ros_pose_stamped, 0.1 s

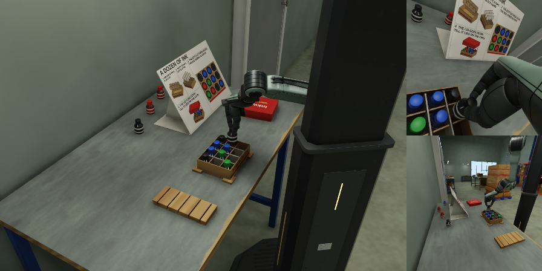R 193 258 125, 0 1 -100, 98 18 0, 8, tips 19 37 148, 21 74 150, 8 54 76, -14 52 68. Base. Camera -911 483 842, 82 -8 -56, -11 -99 -1
pose: {position: {x: 0.1928, y: 0.2581, z: 0.1252}, orientation: {x: -0.642, y: -0.767, z: -0.002, w: 0.002}}
gripper: {position: 0.0084}
thumb: {thumb_x: 0.0195, thumb_y: 0.0367, thumb_z: 0.1483}
index: {index_x: 0.0209, index_y: 0.0739, index_z: 0.1504}
middle: {middle_x: 0.0081, middle_y: 0.0545, middle_z: 0.0758}
ring: {ring_x: -0.0136, ring_y: 0.0519, ring_z: 0.0677}
base: {forward: 0.0000, left: 0.0000, turn_left: 0.000}

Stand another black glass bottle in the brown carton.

pose: {position: {x: 0.1930, y: 0.2582, z: 0.1244}, orientation: {x: -0.642, y: -0.767, z: -0.003, w: 0.000}}
gripper: {position: 0.0000}
thumb: {thumb_x: 0.0215, thumb_y: 0.0519, thumb_z: 0.1443}
index: {index_x: 0.0231, index_y: 0.0589, index_z: 0.1459}
middle: {middle_x: 0.0081, middle_y: 0.0541, middle_z: 0.0760}
ring: {ring_x: -0.0135, ring_y: 0.0520, ring_z: 0.0677}
base: {forward: 0.0001, left: 0.0000, turn_left: 0.000}
